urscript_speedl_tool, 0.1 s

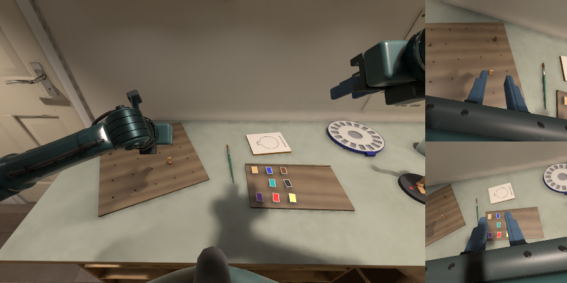R 243 157 314, -6 71 70, 100 0 9, 31. L -154 352 414, -3 71 71, 100 0 4, 30. Base. Head 0 41. Camera 548, 0 66 75, 100 0 0

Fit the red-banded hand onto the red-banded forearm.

speedl(in_tool([0.000, 0.000, 0.000, 0.00, 0.00, 0.00]), a=5) # right
rq_move(184) # right
speedl(in_tool([-0.063, 0.008, 0.150, 0.34, 0.00, -0.34]), a=5) # left
rq_move(185) # left
set_base([0.000, 0.000, 0.00])
set_head([0.00, 0.00])
